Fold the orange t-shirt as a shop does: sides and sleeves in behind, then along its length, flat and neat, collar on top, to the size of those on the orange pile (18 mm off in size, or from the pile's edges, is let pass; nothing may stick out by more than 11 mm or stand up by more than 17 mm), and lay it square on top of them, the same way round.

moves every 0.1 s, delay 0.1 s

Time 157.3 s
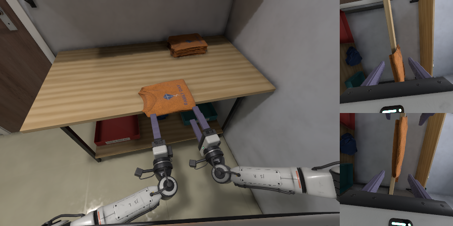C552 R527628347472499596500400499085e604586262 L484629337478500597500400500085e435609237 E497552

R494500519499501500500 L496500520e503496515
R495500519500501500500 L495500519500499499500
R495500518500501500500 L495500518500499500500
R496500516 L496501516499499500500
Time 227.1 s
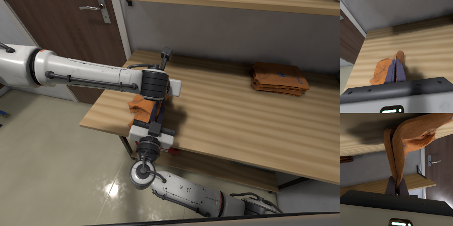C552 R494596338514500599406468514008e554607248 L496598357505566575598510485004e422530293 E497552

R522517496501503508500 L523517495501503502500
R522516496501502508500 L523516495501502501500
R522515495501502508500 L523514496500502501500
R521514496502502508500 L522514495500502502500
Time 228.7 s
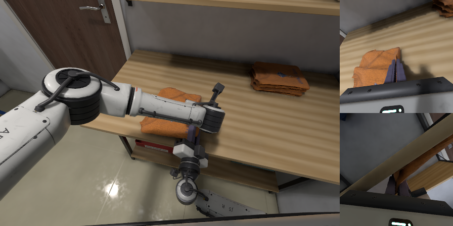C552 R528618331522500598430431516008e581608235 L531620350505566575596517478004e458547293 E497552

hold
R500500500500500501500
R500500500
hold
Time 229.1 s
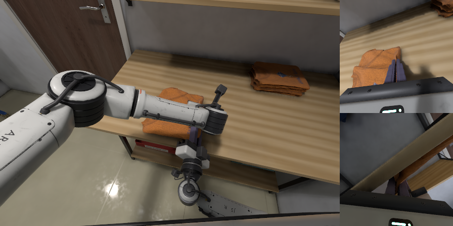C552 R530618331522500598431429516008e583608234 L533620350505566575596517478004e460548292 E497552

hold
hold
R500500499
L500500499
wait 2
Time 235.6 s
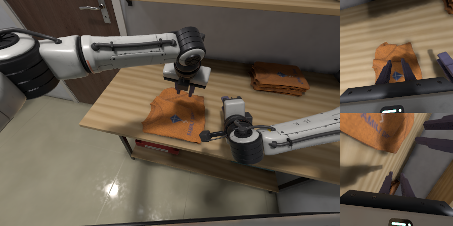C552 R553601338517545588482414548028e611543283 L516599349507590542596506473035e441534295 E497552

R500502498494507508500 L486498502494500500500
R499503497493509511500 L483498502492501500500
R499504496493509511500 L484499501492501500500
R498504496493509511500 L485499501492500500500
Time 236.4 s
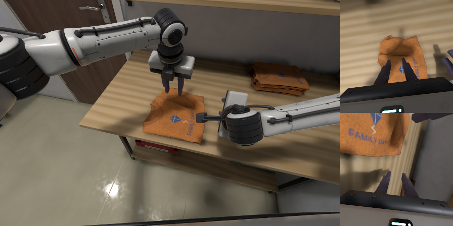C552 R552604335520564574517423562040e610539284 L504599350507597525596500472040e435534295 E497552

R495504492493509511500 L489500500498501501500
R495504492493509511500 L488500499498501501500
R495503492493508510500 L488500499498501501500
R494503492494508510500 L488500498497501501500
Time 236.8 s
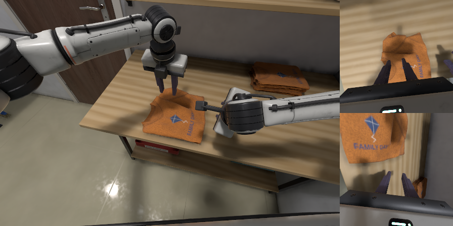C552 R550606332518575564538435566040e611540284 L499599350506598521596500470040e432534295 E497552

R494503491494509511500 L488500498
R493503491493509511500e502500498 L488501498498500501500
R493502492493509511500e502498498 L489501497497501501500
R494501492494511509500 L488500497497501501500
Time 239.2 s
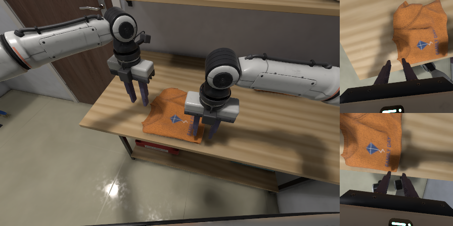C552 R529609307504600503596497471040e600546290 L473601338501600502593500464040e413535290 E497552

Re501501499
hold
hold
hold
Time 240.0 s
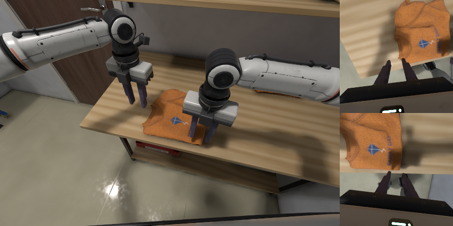C552 R527609306500600500593500464040e600547291 L472601337500600501593501464040e413535291 E497552

L499502502 B554501521
B555501522
B550501520
B540500516
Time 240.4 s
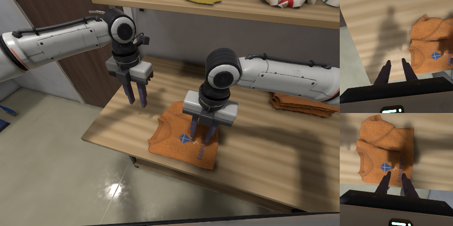C552 R527609305500600500593500464040e600547290 L472602337500600501593500464040e413535290 E497552

B525500510
B510500504
hold
hold
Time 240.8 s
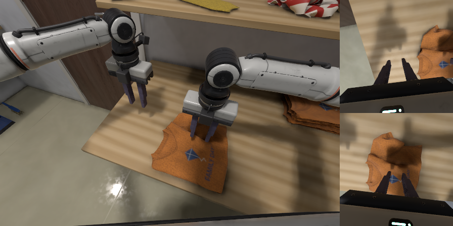C552 R527609305500600499593499464040e600547290 L472602337500600500593500464040e413535290 E497552

hold
hold
hold
hold
R493500496 L507501500500501500500
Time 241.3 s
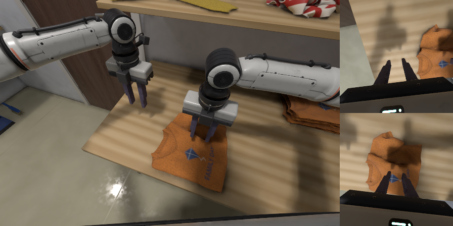C552 R527609305500600500593500464040e600547290 L472602337500600500593500464040e413535290 E497552

R485500492 L514502499
R479501489 L519503499501502500500
R476501488 L521504499501503499500
R474501486499500501500 L524505498501503499500
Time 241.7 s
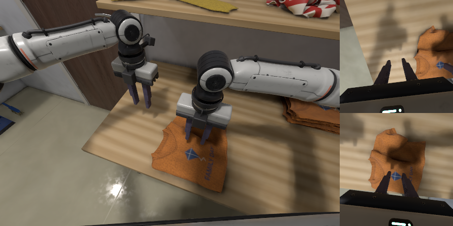C552 R521609302500600500593500464040e595548293 L477602337500600501593501462040e416536291 E497552

R472502485 L526506498501503500500
R471503485 L527507499501503500500
R470503485499500500500 L527509499501503499500
R471503486 L526510498501504499500
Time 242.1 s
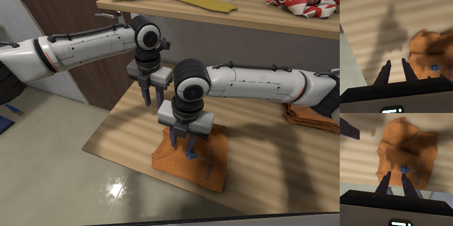C552 R509610296500600499593500464040e584550297 L488605336500600502591501458040e425537294 E497552

R473504487499500501500 L525510498501504499500
R476506489 L523511499501504499500e517502502
R479506490 L520512498501504499500
R483506492499500501500e484502501 L517512498501504499500
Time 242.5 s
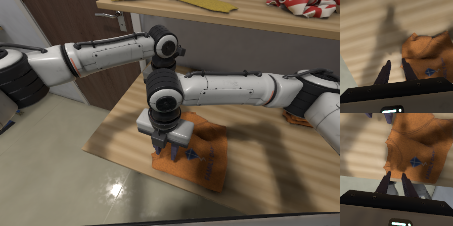C552 R497612291500600498593500464040e572552299 L499610335502600503588500453040e433539295 E497552

R486507495e489500501 L513512498501504499500
R490508498e492503500 L510513498
R492510499 L508514497501501500500
R494513499 L507513498
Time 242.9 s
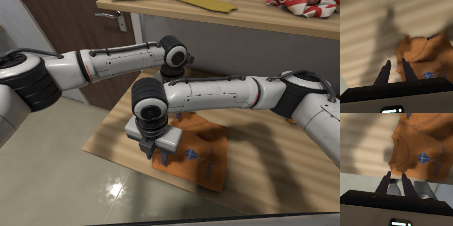C552 R491615288499600497593500464040e566553299 L505615334503600504586500448040e438542295 E497552

R495513500 L505513499
R496513500 L504513499
R498513500 L503512499
R499511500 L502510499
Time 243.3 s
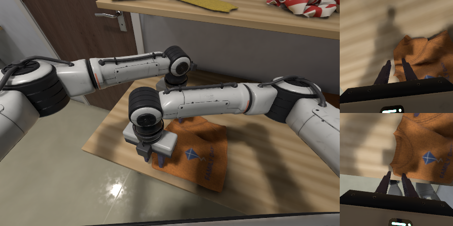C552 R488620288499600497593500464040e564556298 L507621334502600504585500448040e440545295 E497552

R499509500 L500508500
hold
L500501500
R500500500
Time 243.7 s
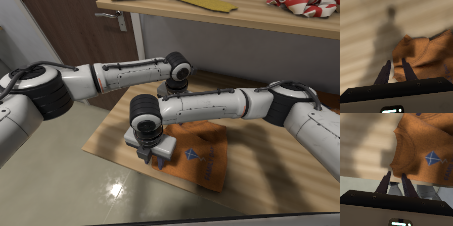C552 R488624288499600497593500464040e564558298 L508624333503600505585500448040e441547294 E497552

L500500500
hold
R500503500 L501502502
R500505500 L502503503
R500505500 L502503502
R500504500
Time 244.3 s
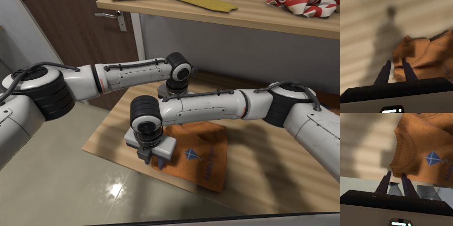C552 R488625288499600497593500464040e564559297 L508625334503600505585500448040e442547294 E497552

R500504500
L500501500
R500503500 L500502500
hold
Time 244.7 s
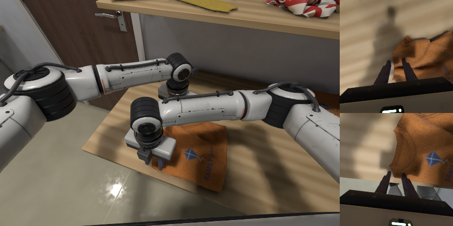C552 R488626288499600497593500464040e564559297 L508625334503600505585500448040e442548294 E497552

L500501500
L500501500
L500502500
hold
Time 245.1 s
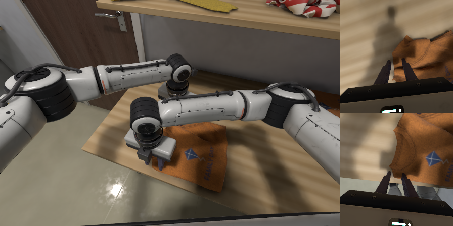C552 R488626288499600497593499464040e563559297 L508626334503600505585500448040e442548294 E497552

R500504500
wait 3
R500503500 L500501501
L500502501
L500502500
hold
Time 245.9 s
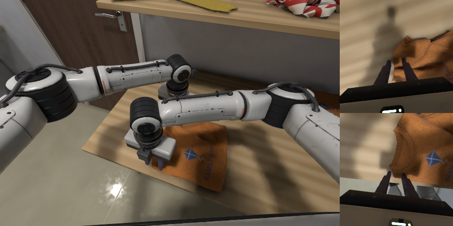C552 R488626288499600497593499464040e563559298 L509626334503600505585500448040e442548294 E497552

hold
R500503500500501501494 L500502500500500500494
hold
hold
R500504500500500501504
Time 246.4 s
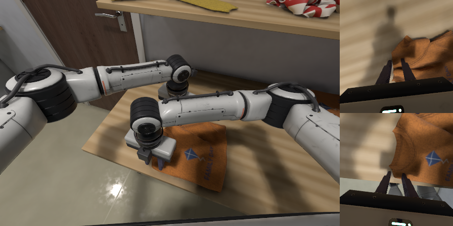C552 R488626288499600497593500463040e564559298 L509627334503600504585500448034e442548294 E497552

L499503501
R499503500
R499503500499500501492 L499502500500500500494
hold
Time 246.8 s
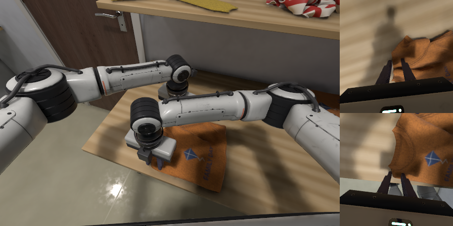C552 R488626288499600497593500463026e564559298 L509627334503600504585500448028e442548294 E497552

R499503501500500501495 L499503501500500501493
hold
R500503501500500500494 L499503500500500501494
hold
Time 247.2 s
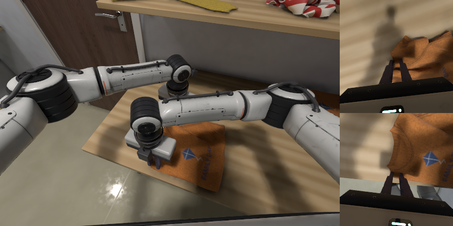C552 R488626288499600497593500463016e563559298 L509627334503600504585500448016e442548294 E497552

R499504500500500501494 L498503501500500500494
hold
R500503501500500501497 L499503500500500501497
hold
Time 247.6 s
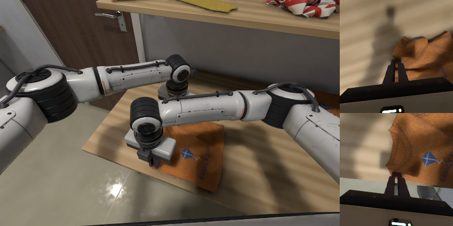C552 R488626288499600497593500463004e563559298 L509627335503600504585499448005e442549294 E497552

R499503501500500501495
hold
hold
R500503500
hold
hold
R500504500
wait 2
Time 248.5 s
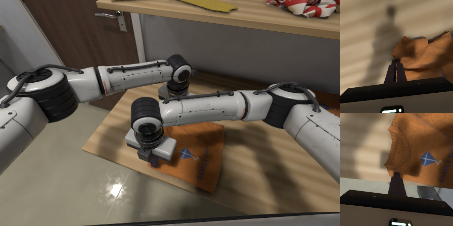C552 R488626288499600497593500463000e564559297 L509627335502600504585500448005e443548294 E497552

hold
R500503500
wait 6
R500504500 L499502500
hold
L499503500
hold
R500503500
hold
hold
hold
L499502500
hold
R500504500
hold
R500503500 L500503500500500500495
hold
hold
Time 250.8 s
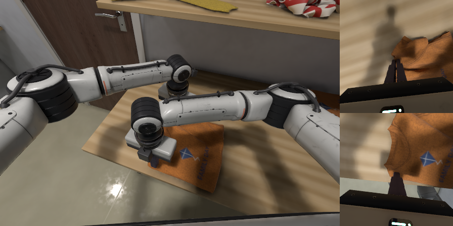C552 R488626288499600497593500463000e564559297 L509627335503600504585500448003e443548294 E497552

L499502499
hold
hold
R500496500500500501500 L500502500
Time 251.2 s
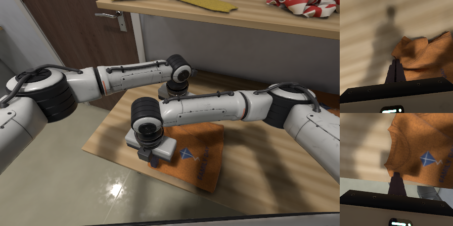C552 R488626288499600497593500463000e564559297 L509627334503600504585500448002e442548294 E497552

R500492499500500502536
R501491499
R501492500
R500494499
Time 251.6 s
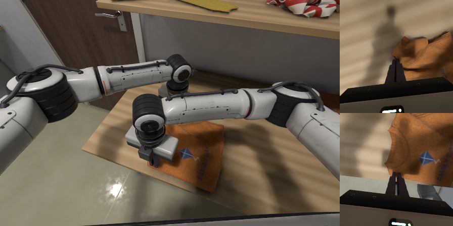C552 R488623288497600497593502463017e565559298 L509627334503600504585500448002e443548294 E497552

hold
R501500499
hold
R501505500
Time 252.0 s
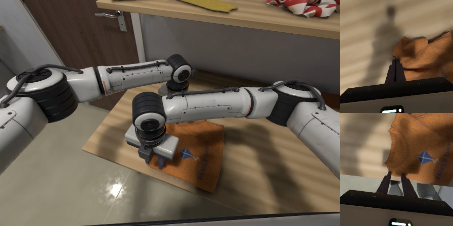C552 R489622287497600497593502463036e565558298 L509627334503600504585500448002e443548294 E497552

R500508500
R500508500
R500507500
R500505500
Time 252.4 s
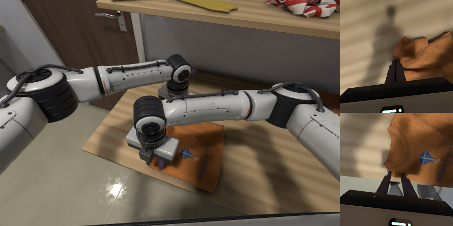C552 R489625287497600497593502463036e566559297 L509627334503600504585500448002e443548294 E497552

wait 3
R500501500
R500502500
hold
R500502500
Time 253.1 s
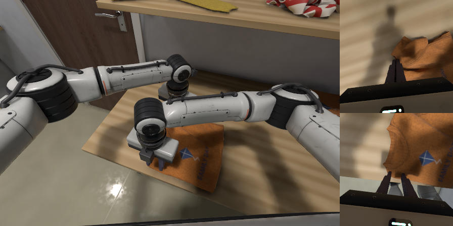C552 R489626287497600497593502463036e566560297 L509627334503600504585500448002e443548294 E497552

hold
R500502500
hold
R500503500
hold
hold
hold
R500502500500500501493
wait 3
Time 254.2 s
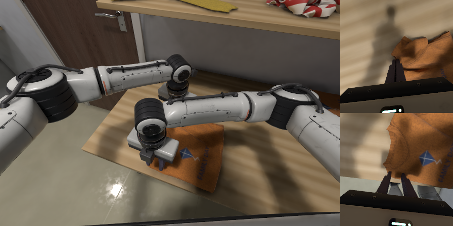C552 R489626287497600497593502463032e566560297 L509627334503600504585500448002e443548294 E497552

hold
hold
R500502500500500500495
hold
hold
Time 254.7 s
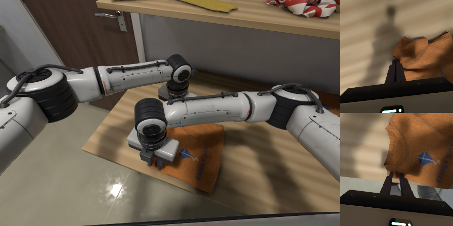C552 R489626287497600497593502463024e566560297 L509627335503600504585500448002e443548294 E497552

R499503500
R499502500500500501495
hold
hold
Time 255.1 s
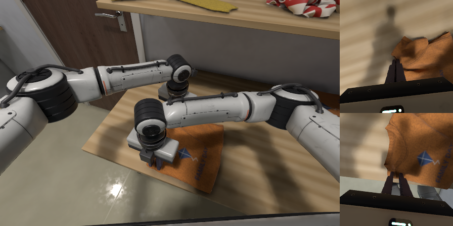C552 R489626287497600498593502463020e566560297 L509627335503600504585500448002e443548294 E497552

hold
R500503500500500500494
hold
hold
hold
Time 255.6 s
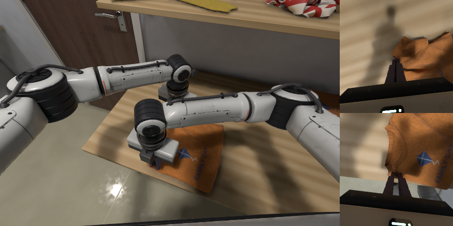C552 R489626287497600498593502463014e566560297 L509627335503600504585500448002e443548294 E497552

R500502501500500501495
hold
hold
hold
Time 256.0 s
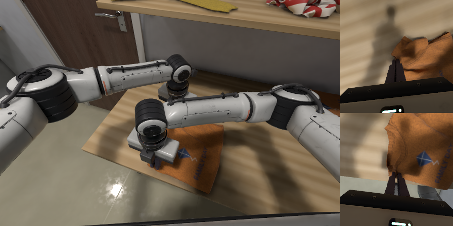C552 R489626287496600498593503463009e566560297 L509627335503600504585500448002e443548294 E497552

R500503501500500500497
hold
R500502501500500500504
hold
R500502501500500500495
hold
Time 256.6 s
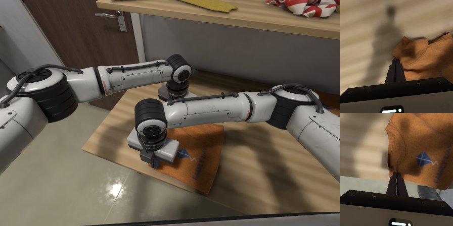C552 R489626287496600498593502464004e566560297 L509627335503600504585500448002e443548294 E497552

hold
R500503501
hold
R500502500
hold
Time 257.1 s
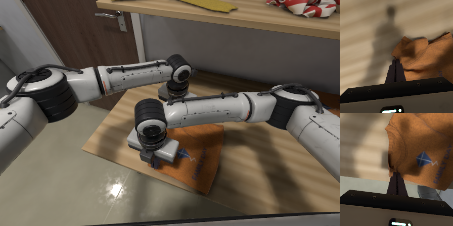C552 R489626287497600498593502464002e566560297 L509627335503600504585500448002e443548294 E497552

hold
R501497501 L500497500501499499500
R502492501 L501492500502499499500
R504488500499500499500 L503488500503499499500
R505484499 L504485499503498498500
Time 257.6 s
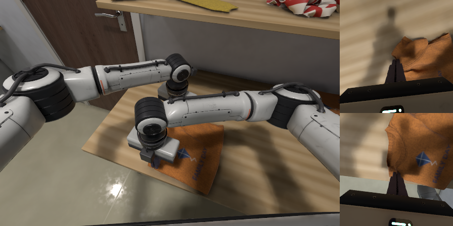C552 R489624287496600498593503464002e566559297 L509625334504600506586500448002e441548294 E497552

R506482500500500499500 L505483499504498498500
R508482499500500498500 L507482500504498498500
R511481498 L509482500504497497500
R513481497 L510483501505496497500
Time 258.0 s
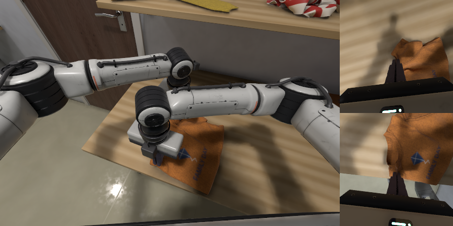C552 R492617287498600497593501464002e568556298 L511618334506599512587500451002e439544295 E497552

R517482496499499500500 L514483501506496497500
R520483495 L517483501507496497500
R522484494 L519485501507495497500
R522486494500499499500 L520487501507495496500
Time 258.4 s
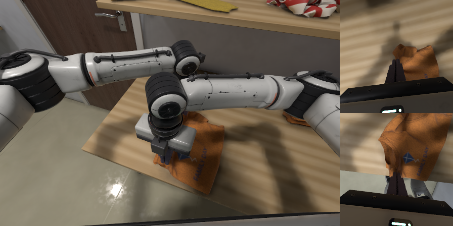C552 R499609285498600497593501464002e574552298 L517610334510597521590500456002e439541295 E497552

R522489494 L520489500505496496500
R521491494 L519491500504497497500
R520493495500499500500 L520494499503497497500
R520494495 L520495498502497497500e512496499
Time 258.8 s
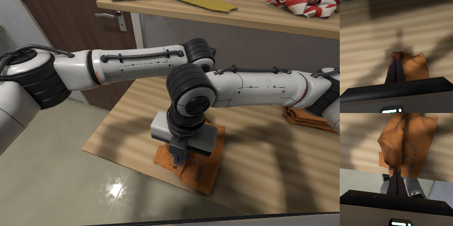C552 R509603282499600497594500465002e583550297 L526605335513595530592499462002e444540295 E497552

R519495495 L518496498502497497500
R517497495 L516496499502498497500
R514499496499499499500 L514498498501498498500
R511499497 L512498498501498498500
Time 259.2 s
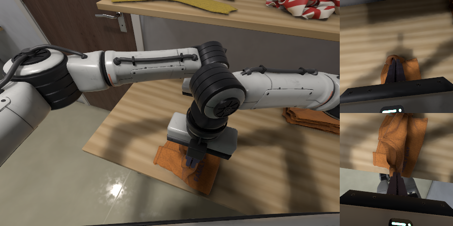C552 R517602280498600497594501466002e591549294 L534604334516593533594496466002e449540295 E497552

R506499498 L507500499
L502500500
R500500500
hold
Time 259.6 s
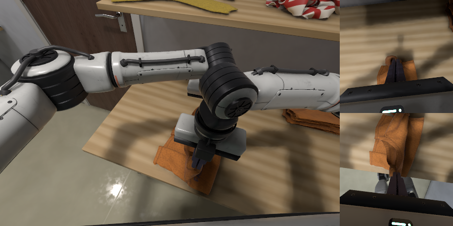C552 R520602279499600496594500467002e593549293 L537604333517592534594495467002e452540295 E497552

hold
L499500500
R499500501 B500500498
L499500501 B500500497
R499500500 L498500501 B500500496
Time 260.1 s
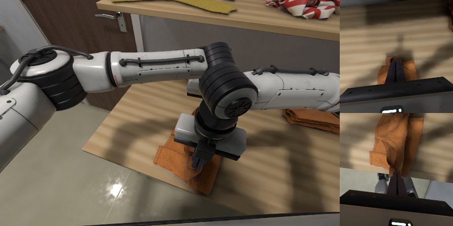C552 R520602279499600496594500467002e593549293 L537604333517592534594495467002e452540295 E497552

R499500500500499500500 L497500501500499500500 B500500495
R498500501 L496500501 B500500493
R497500501500499500500 L495500501500498500500 B500500492
R497500500500498500500 L494500501 B500500491
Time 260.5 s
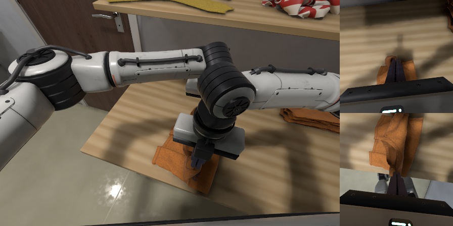C552 R519602280499600496595500468002e593549293 L536604334517592534594495468002e451540295 E497552

R496500501 L493500502500498500500 B500500490
R495500501500498500500 L492500502 B500500489
R495500501 L492501502499498500500 B500500488
R495500501500498500500 L491500502499497500500 B500500487
